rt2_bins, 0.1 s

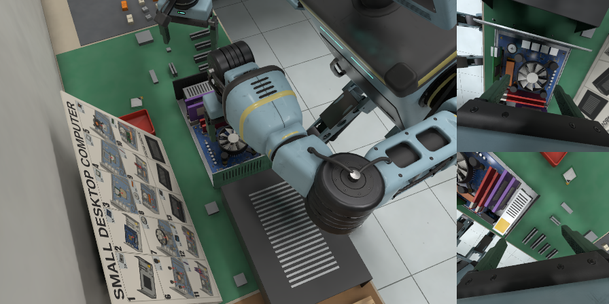R 401 -278 957, 0 0 -100, 71 -70 0, 110. L 420 -44 893, 1 0 -100, 99 -14 0, 88. Base. Camera 668 400 1641, -24 -45 -86, -87 50 -2

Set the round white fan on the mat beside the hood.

0 128 128 128 128 128 127 0 128 128 122 128 129 127 51 128 128 128
